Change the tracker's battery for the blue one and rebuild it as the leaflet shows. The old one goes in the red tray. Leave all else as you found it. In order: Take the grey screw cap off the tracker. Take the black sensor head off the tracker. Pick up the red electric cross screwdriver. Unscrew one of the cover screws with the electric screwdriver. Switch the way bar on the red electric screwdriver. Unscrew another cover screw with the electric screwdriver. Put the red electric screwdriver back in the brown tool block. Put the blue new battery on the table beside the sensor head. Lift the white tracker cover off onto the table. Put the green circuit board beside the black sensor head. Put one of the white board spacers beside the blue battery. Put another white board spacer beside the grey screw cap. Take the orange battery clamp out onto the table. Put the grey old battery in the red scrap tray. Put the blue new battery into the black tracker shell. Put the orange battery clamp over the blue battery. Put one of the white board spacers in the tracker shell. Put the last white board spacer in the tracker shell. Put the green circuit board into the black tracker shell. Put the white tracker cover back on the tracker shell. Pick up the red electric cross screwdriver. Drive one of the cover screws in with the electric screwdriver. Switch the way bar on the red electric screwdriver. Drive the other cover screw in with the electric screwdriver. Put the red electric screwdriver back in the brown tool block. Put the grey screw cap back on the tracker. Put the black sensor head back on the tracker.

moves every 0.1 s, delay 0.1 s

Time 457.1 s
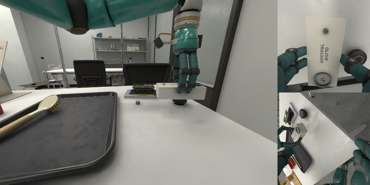C517 R587489282453577544555564447109t500436645i512563646m488562647e624447183 L524515329501600500507500600053t500536645i512465647m488465646e450468331 E522517

L485498531
L485498531
L485498530
L485499530
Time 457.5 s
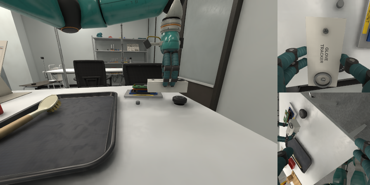C517 R587489282453577544555564447109t500436645i512563646m488562647e624447182 L518514343501600500507500600053t500536645i512465647m488465646e444467332 E522517

L486500530
L486501530
L486500530
L487499530
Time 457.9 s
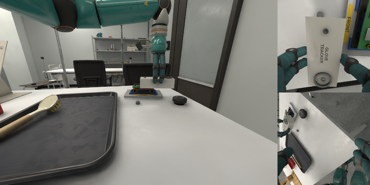C517 R587489283453577544556564447109t500436645i512563646m488562647e624447182 L512514356501600499507501600053t500536645i512465647m488465646e441466332 E522517

L488499531
L487500531
L486500530
L487501529
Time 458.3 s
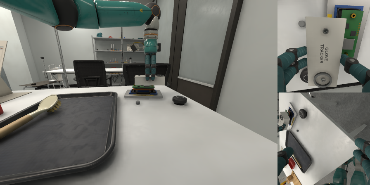C517 R587489283453577544556564447109t500436645i512563646m488562647e624447182 L506514369501600499507501600053t500536645i512465647m488465646e442465332 E522517

L490503526
L492506522
L494507517
L496506511
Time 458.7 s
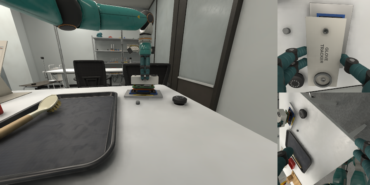C517 R587489283453577544556564447109t500436645i512563646m488562647e624447183 L502516379501600499507501600053t500536645i512465647m488465646e444466332 E522517

L498503506
L499501503
hold
hold
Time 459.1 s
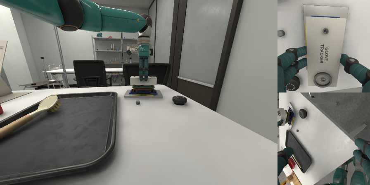C517 R587489283453577544556564447109t500436645i512563646m488562647e624447183 L502517381501600500507500600053t500536645i512465647m488465646e445466332 E522517

hold
L500501500
L500503500
L500505500
L501505500
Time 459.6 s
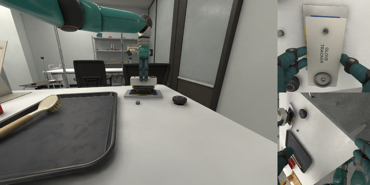C517 R587489283453577544556564447109t500436645i512563646m488562647e624447183 L502518381501600500507500600053t500536645i512465647m488465646e445466332 E522517

L501505500
L500505500
L499505501
L500504501499500501500
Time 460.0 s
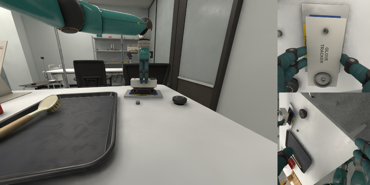C517 R587489282453577544556564447109t500436645i512563646m488562647e624447183 L502520381501600500507500600053t500536645i512465647m488465646e445467332 E522517

L500504501
L500504500
L500505500
L500505500
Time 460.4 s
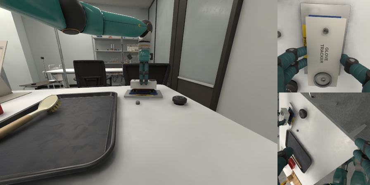C517 R587489282453577544556564447109t500436645i512563646m488562647e623447183 L502522381500600499507501600053t500536645i512465647m488465646e446468332 E522517

L500504500
hold
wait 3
L500500499
L500500498
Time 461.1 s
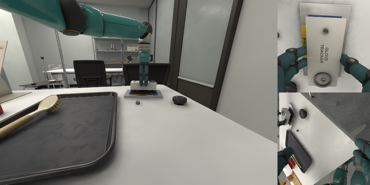C517 R587489283453577544556564447109t500436645i512563646m488562647e624447183 L502523381500600499507501600053t500536645i512465647m488465646e446469332 E522517

hold
hold
L500500500
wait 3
L501500500
L501501500
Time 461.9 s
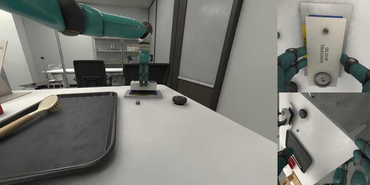C517 R587489282453577544556564447109t500436645i512563646m488562647e624447183 L502524381500600499507501600053t500536645i512465647m488465646e446469332 E522517

hold
L500502499
L500502499
L500502500
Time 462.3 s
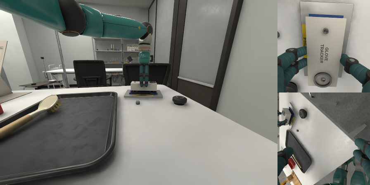C517 R587489282453577544556564447109t500436645i512563646m488562647e624447183 L502524380500600499507501600053t500536645i512465647m488465646e446469332 E522517

L500502501
hold
L500502500
L500502500
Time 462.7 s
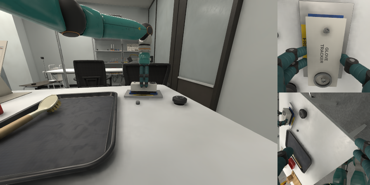C517 R587489282453577544556564447109t500436645i512563646m488562647e624447183 L502525381500600499507501600053t500536645i512465647m488465646e446470331 E522517

L500503500
hold
L500502499
hold
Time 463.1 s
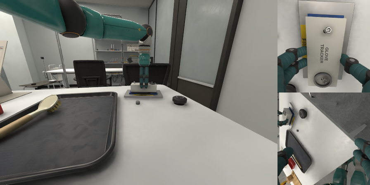C517 R587489282453577544556564447109t500436645i512563646m488562647e624447183 L502526381500600499507501600053t500536645i512465647m488466646e446470331 E522517

L501502500
hold
L500500500
hold
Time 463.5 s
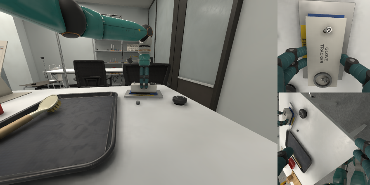C517 R587489283453577544556564447109t500436645i512563646m488562647e624447183 L502526381500600499507501600053t500536645i512465647m488465646e446470332 E522517

hold
hold
hold
hold
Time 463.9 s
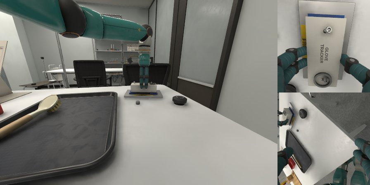C517 R587489282453577544556564447109t500436645i512563646m488562647e624447183 L502526381500600499507501600053t500536645i512465647m488465646e446470332 E522517

hold
hold
hold
L500500500
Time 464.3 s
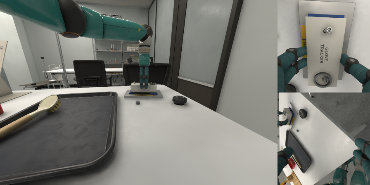C517 R587489282453577544556564447109t500436645i512563646m488562647e624447183 L502526381500600499507501600053t500536645i512465647m488465646e446470332 E522517

hold
hold
hold
L500499501
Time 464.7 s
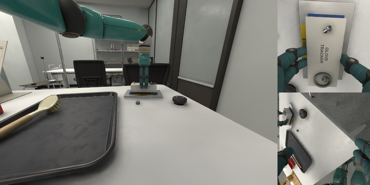C517 R587489282453577544556564447109t500436645i512563646m488562647e624447183 L502526381500600499507501600053t500536645i512465647m488465646e446470331 E522517

hold
hold
hold
L499500499
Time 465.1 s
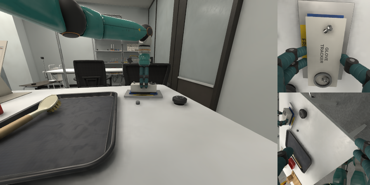C517 R587489282453577544556564447109t500436645i512563646m488562647e624447183 L502526381500600499507501600053t500536645i512465647m488465646e446470331 E522517

hold
L500500500
hold
hold
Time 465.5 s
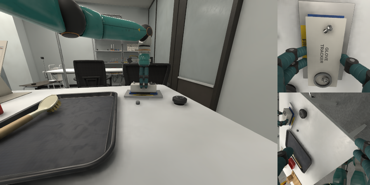C517 R587489283453577544556564447109t500436645i512563646m488562647e624447183 L502526381500600499507501600053t500536645i512465647m488465646e446470331 E522517

hold
hold
hold
hold
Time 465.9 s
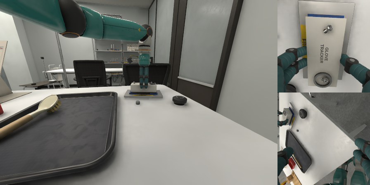C517 R587489282453577544556564447109t500436645i512563646m488562647e624447183 L502526381500600499507501600053t500536645i512465647m488465646e446470331 E522517

hold
hold
hold
hold
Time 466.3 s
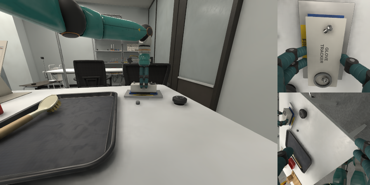C517 R587489282453577544556564447109t500436645i512563646m488562647e624447183 L502526381500600499507501600053t500536645i512465647m488465646e446470331 E522517

hold
hold
hold
hold
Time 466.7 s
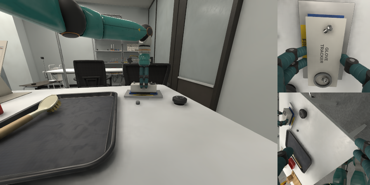C517 R587489282453577544556564447109t500436645i512563646m488562647e624447183 L502526381500600499507501600053t500536645i512465647m488465646e446470331 E522517

hold
hold
hold
hold
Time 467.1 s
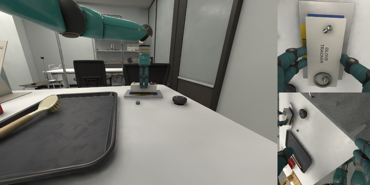C517 R587489282453577544556564447109t500436645i512563646m488562647e624447183 L502526381500600499507501600053t500536645i512465647m488465646e446470331 E522517

hold
hold
hold
hold
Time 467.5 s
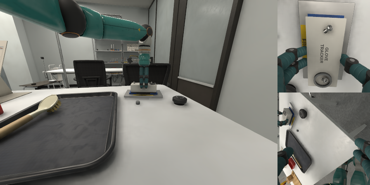C517 R587489282453577544556564447109t500436645i512563646m488562647e624447183 L502526381500600499507501600053t500536645i512465647m488465646e446470331 E522517

hold
L499500500
hold
hold
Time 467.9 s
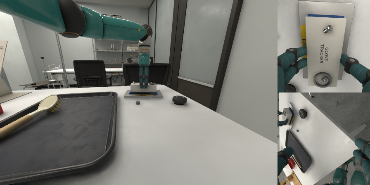C517 R587489282453577544556564447109t500436645i512563646m488562647e624447183 L501526381500600499507501600053t500536645i512465647m488465646e446470332 E522517

hold
hold
hold
hold
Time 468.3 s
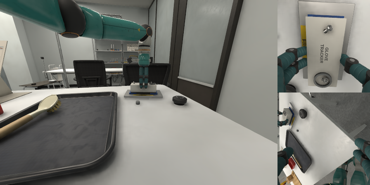C517 R587489282453577544556564447109t500436645i512563646m488562647e624447183 L502526381500600499507501600053t500536645i512465647m488465646e446470332 E522517

hold
hold
hold
hold
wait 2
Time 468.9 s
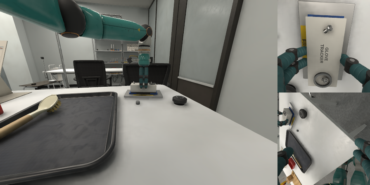C517 R587489282453577544556564447109t500436645i512563646m488562647e624447183 L502526381500600499507501600053t500536645i512465647m488465646e446470332 E522517

hold
hold
hold
hold
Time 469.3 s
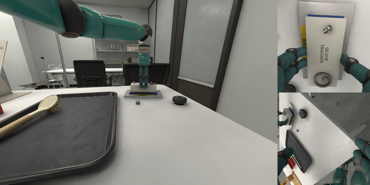C517 R587489282453577544556564447109t500436645i512563646m488562647e624447183 L502526381500600499507501600053t500536645i512465647m488465646e446470332 E522517

hold
hold
hold
hold
hold
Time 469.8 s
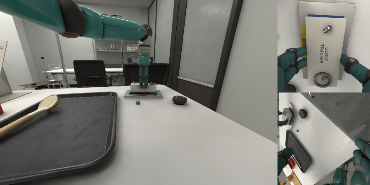C517 R587489282453577544556564447109t500436645i512563646m488562647e624447183 L502526381500600499507501600053t500536645i512465647m488465646e446470332 E522517

hold
hold
hold
hold
hold
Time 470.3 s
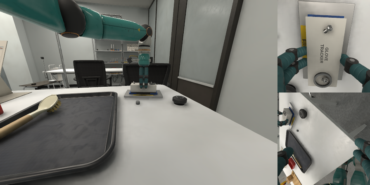C517 R587489282453577544556564447109t500436645i512563646m488562647e624447183 L502526381500600499507501600053t500536645i512465647m488465646e446470332 E522517

hold
hold
hold
hold
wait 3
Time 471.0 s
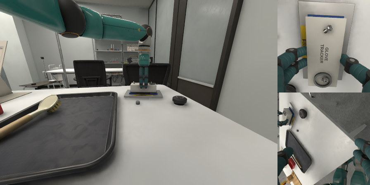C517 R587489282453577544556564447109t500436645i512563646m488562647e624447183 L502526381500600499507501600053t500536645i512465647m488465646e446470332 E522517

hold
hold
hold
hold
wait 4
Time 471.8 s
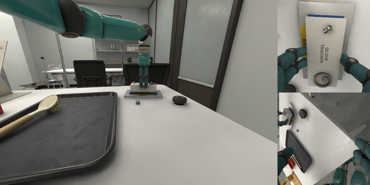C517 R587489282453577544556564447109t500436645i512563646m488562647e624447183 L502526381500600499507501600053t500536645i512465647m488465646e446470332 E522517

hold
hold
hold
hold
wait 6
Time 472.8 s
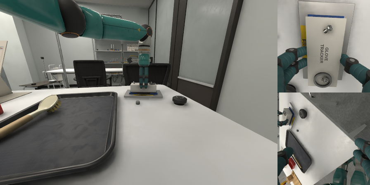C517 R587489282453577544556564447109t500436645i512563646m488562647e624447183 L502526381500600499507501600053t500536645i512465647m488465646e446470332 E522517

hold
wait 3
Lt500490499i500509498m500508499
Lt500496500i500504500m500503500
Lt500501500i500499500m500499500
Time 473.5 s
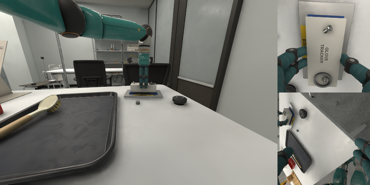C517 R587489282453577544556564447109t500436645i512563646m488562647e624447183 L502526381500600499507501600053t500536645i512466647m488465646e446470332 E522517

Lt500501500i500498500m500498500
Lt500503500i500497500m500497500
Lt500503500i500496500m500496500
Lt500506500i500494500m500495500
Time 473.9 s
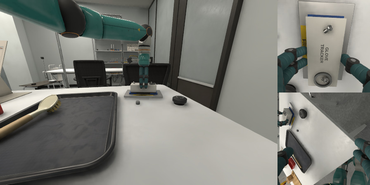C517 R587489283453577544556564447109t500436645i512563646m488562647e624447183 L502526381500600499507501600059t500539645i512463647m488463646e446470332 E522517

Lt500504500m500495500
Lm500497500
hold
hold
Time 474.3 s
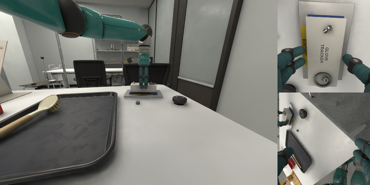C517 R587489282453577544556564447109t500436645i512563646m488562647e624447183 L502526381500600499507501600068t500543645i512458647m488458646e446470332 E522517

hold
L500496500
L500491500
L501484499500502500500
L502480499500504500500
L504481500501507500500
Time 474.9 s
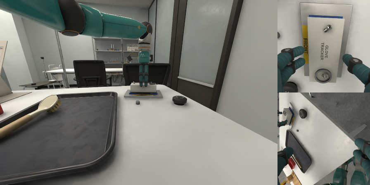C517 R587489283453577544556564447109t500436645i512563646m488562647e624447183 L502521380500600499509501600068t500543645i512458647m488458646e446467332 E522517

L506486501501510500500
L508489501500513500500
L508492501500514500500
L507494500500515500500
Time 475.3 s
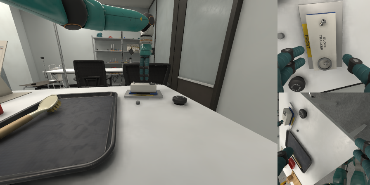C517 R587489283453577544556564447109t500436645i512563646m488562647e624447183 L505515381500600500525500597068t500543645i512458647m488458646e450464331 E522517

L506496500500515500500
L506498500500515500500
L505500501501514500500
L504500501501514500500
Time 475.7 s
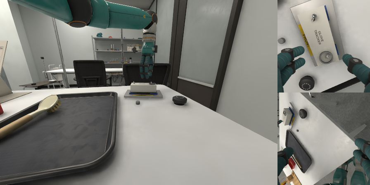C517 R587489283453577544556564447109t500436645i512563646m488562647e624447183 L507514381500600500546500589068t500543645i512458647m488458646e452463331 E522517

L504500501500515500500
L504500501500515500500
L504501500500515500500
L504501500500515500500
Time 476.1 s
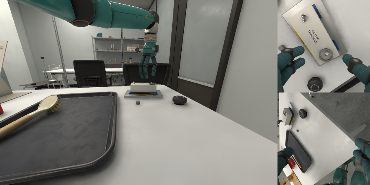C517 R587489283453577544556564447109t500436645i512563646m488562647e624447183 L509514381500600500564500577068t500543645i512458647m488458646e454463331 E522517

L504500501500514500500
L504500501500514500500
L504500500500513500500
L503501500500511500500
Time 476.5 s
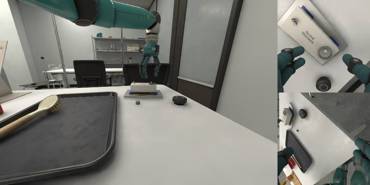C517 R587489282453577544556564447109t500436645i512563646m488562647e624447183 L511514381500600500579500561068t500543645i512458647m488458646e457463330 E522517

L503500500500509500500
L502500500500506500500
L501500500500503500500
hold
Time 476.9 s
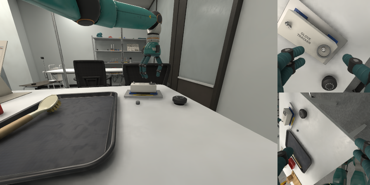C517 R587489282453577544556564447109t500436645i512563646m488562647e624447183 L512514381500600500586500551068t500543645i512458647m488458646e458463330 E522517

hold
Lt500501500
Lt500505501i500495501m500495501
Lt500515503i500485502m500485503
Lt500523502i500477501m500475501
Lt500525499i500478500m500474499
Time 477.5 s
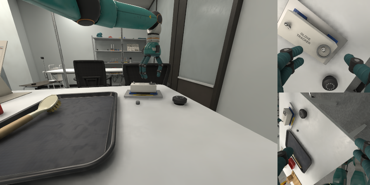C517 R587489282453577544556564447109t500436645i512563646m488562647e624447183 L512514381500600500586500551088t500553648i512448649m488448649e458463330 E522517

Li500483498
Lt500510498i500490498m500491498
hold
Lt500502499
